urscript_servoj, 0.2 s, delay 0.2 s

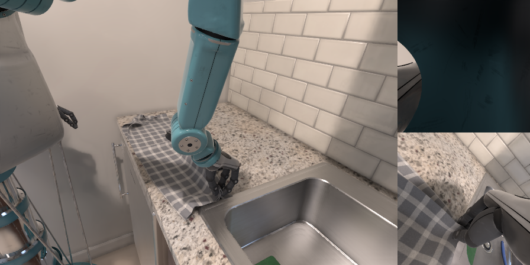R joints -9 102 -68 116 -20 -43 153, 185 -560 943, -1 0 -100, 73 -68 0, 0, tips 15 34 124, 20 50 125, 4 48 125. L joints -10 30 -48 133 -4 -57 19, 251 45 963, 14 -11 -98, -76 63 -18, 96, tips 15 12 123, 21 -106 124, 4 -106 125. Torso joints 476. Camera -243 -619 1324, 85 25 -46, 30 -95 5
servoj([-0.1516, 1.7781, -1.1818, 2.0190, -0.3531, -0.7504, 2.6743]) # right
rq_move(254) # right
set_thumb([0.015, 0.034, 0.124]) # right
set_index([0.020, 0.050, 0.125]) # right
set_middle([0.004, 0.048, 0.125]) # right
servoj([-0.1713, 0.5212, -0.8348, 2.3131, -0.0620, -0.9924, 0.3281]) # left
rq_move(0) # left
set_thumb([0.015, 0.012, 0.123]) # left
set_index([0.021, -0.106, 0.124]) # left
set_middle([0.004, -0.106, 0.125]) # left
set_torso([0.476])

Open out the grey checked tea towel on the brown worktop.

servoj([-0.1533, 1.7637, -1.2114, 1.9741, -0.4069, -0.7316, 2.7255]) # right
rq_move(255) # right
set_thumb([0.019, 0.065, 0.111]) # right
set_index([0.019, 0.028, 0.114]) # right
set_middle([0.005, 0.039, 0.120]) # right
